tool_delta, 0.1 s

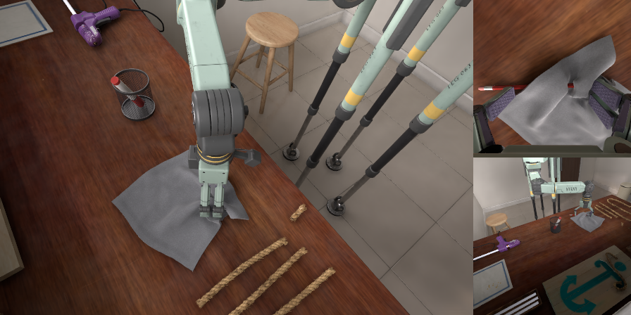R 1 556 277, 0 100 1, 0 1 -100, 120. Camera 1312, 8 84 54, 100 -10 0

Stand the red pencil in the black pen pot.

R498489502501500500499
